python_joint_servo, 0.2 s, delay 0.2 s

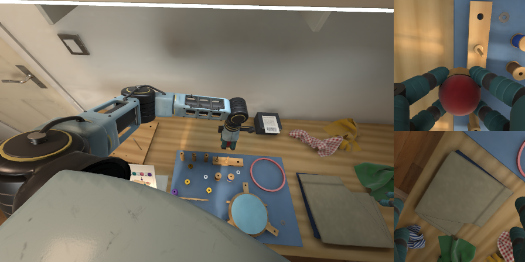R joints 88 94 -90 113 90 -88 -41, 378 -440 322, 0 1 -100, 50 87 1, 112, tips 19 -66 131, 19 66 131, -19 66 131, -19 -66 131. L joints 59 25 -83 88 62 -82 88, 459 68 152, 1 -1 -100, -91 -42 0, 19, tips 20 17 129, 19 -18 130, -19 -16 130, -19 17 131. Torso joints 844. Base. Head 29 57. Camera 115 31 750, 47 26 -84, 48 -88 0
right.servo_j([1.540, 1.647, -1.568, 1.977, 1.564, -1.537, -0.721])
right.gripper.move(0.112)
right.move_thumb(0.019, -0.066, 0.131)
right.move_index(0.019, 0.066, 0.131)
right.move_middle(-0.019, 0.066, 0.131)
right.move_ring(-0.019, -0.066, 0.131)
left.servo_j([1.038, 0.437, -1.445, 1.533, 1.090, -1.436, 1.530])
left.gripper.move(0.019)
left.move_thumb(0.020, 0.017, 0.129)
left.move_index(0.019, -0.018, 0.130)
left.move_middle(-0.019, -0.016, 0.130)
left.move_ring(-0.019, 0.017, 0.131)
torso.move(0.844)
base.move(0.000, 0.000, 0.000)
head.move(0.500, 1.000)

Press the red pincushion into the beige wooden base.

right.servo_j([1.540, 1.647, -1.567, 1.976, 1.564, -1.539, -0.722])
left.servo_j([1.031, 0.698, -1.417, 1.633, 1.147, -1.395, 1.374])
left.gripper.move(0.004)
left.move_thumb(0.018, 0.001, 0.123)
left.move_index(0.020, 0.011, 0.116)
left.move_middle(-0.018, 0.015, 0.112)
left.move_ring(-0.018, -0.017, 0.111)
head.move(0.499, 0.998)
